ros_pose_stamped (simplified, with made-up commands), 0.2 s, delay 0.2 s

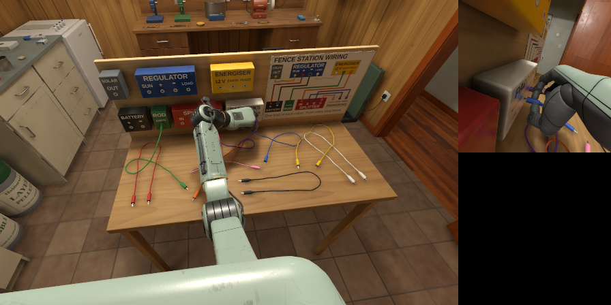R 199 757 98, 31 42 -85, 94 0 34, 0, tips 22 43 127, 29 68 131, 8 54 76, -13 52 67. Base. Head 83 48. Camera 40 78 683, 8 66 -74, 99 -12 0
pose: {position: {x: 0.1994, y: 0.7567, z: 0.0980}, orientation: {x: -0.652, y: -0.707, z: -0.270, w: 0.032}}
gripper: {position: 0.0000}
thumb: {thumb_x: 0.0220, thumb_y: 0.0434, thumb_z: 0.1273}
index: {index_x: 0.0285, index_y: 0.0683, index_z: 0.1311}
middle: {middle_x: 0.0079, middle_y: 0.0544, middle_z: 0.0757}
ring: {ring_x: -0.0133, ring_y: 0.0519, ring_z: 0.0671}
base: {forward: 0.0000, left: 0.0000, turn_left: 0.000}
head: {pan: 1.452, tilt: 0.839}

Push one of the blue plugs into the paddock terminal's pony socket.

pose: {position: {x: 0.1985, y: 0.7622, z: 0.0957}, orientation: {x: -0.651, y: -0.708, z: -0.270, w: 0.031}}
gripper: {position: 0.0001}
thumb: {thumb_x: 0.0257, thumb_y: 0.0564, thumb_z: 0.1214}
index: {index_x: 0.0276, index_y: 0.0533, index_z: 0.1220}
middle: {middle_x: 0.0079, middle_y: 0.0540, middle_z: 0.0759}
ring: {ring_x: -0.0133, ring_y: 0.0520, ring_z: 0.0670}
